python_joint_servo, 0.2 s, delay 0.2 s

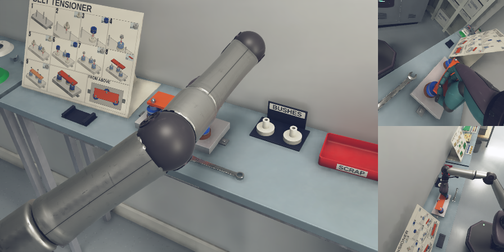R joints 37 64 62 47 -16 95 -99, 624 -70 958, 0 0 -100, -22 97 0, 2, tips 18 34 106, 18 58 108, 7 45 63, -10 42 56, -22 42 51. Torso joints 606. Base. Camera -100 -523 1641, 64 43 -64, 52 -85 -6
arm.servo_j([0.652, 1.126, 1.075, 0.813, -0.282, 1.664, -1.731])
arm.gripper.move(0.002)
arm.move_thumb(0.018, 0.034, 0.106)
arm.move_index(0.018, 0.058, 0.108)
arm.move_middle(0.007, 0.045, 0.063)
arm.move_ring(-0.010, 0.042, 0.056)
arm.move_little(-0.022, 0.042, 0.051)
torso.move(0.606)
base.move(0.000, 0.000, 0.000)

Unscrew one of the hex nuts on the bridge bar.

arm.servo_j([0.737, 1.065, 1.067, 0.951, -0.229, 1.477, -1.553])
arm.gripper.move(0.004)
arm.move_thumb(0.018, 0.032, 0.107)
arm.move_index(0.018, 0.060, 0.108)
arm.move_little(-0.021, 0.042, 0.051)
